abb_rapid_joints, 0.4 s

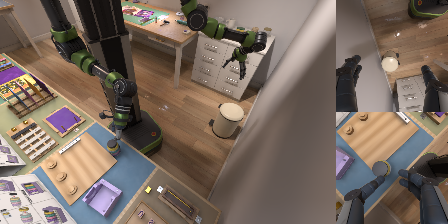R joints -17 -7 95 -42 -70 -139, 429 -225 128, -15 -34 -93, -92 39 0, 30, tips 0 -24 145, 12 23 146, -12 23 146. L joints 41 33 51 -27 -113 -45, 443 594 168, 0 0 -100, -100 0 0, 126, tips 0 75 145, 12 -74 147, -12 -74 147. Torso joints 843. Base. Camera 882 -278 761, -51 40 -76, 59 81 3
T_ROB_R: MoveAbsJ [-17.3,-7.4,95.0,-42.1,-70.5,-139.0], vmax, fine, tool0;
T_ROB_R: g_MoveTo 30.1;
T_ROB_R: Set_thumb [0.0,-24.1,145.4];
T_ROB_R: Set_index [11.5,22.8,146.1];
T_ROB_R: Set_middle [-11.5,23.4,146.4];
T_ROB_L: MoveAbsJ [40.8,32.6,50.9,-27.2,-113.4,-45.0], vmax, fine, tool0;
T_ROB_L: g_MoveTo 126.1;
T_ROB_L: Set_thumb [0.0,75.2,145.4];
T_ROB_L: Set_index [11.5,-74.1,146.5];
T_ROB_L: Set_middle [-11.5,-74.1,146.5];
Set_torso [842.7];
Set_base [0.0,0.0,0.0];

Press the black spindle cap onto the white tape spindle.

T_ROB_R: MoveAbsJ [-9.8,-8.0,97.9,-37.0,-69.7,-131.3], vmax, fine, tool0;
T_ROB_R: g_MoveTo 30.4;
T_ROB_R: Set_thumb [0.0,-24.3,145.4];
T_ROB_R: Set_index [11.5,23.1,146.2];
T_ROB_R: Set_middle [-11.5,23.4,146.5];
Set_base [0.1,0.0,0.0];
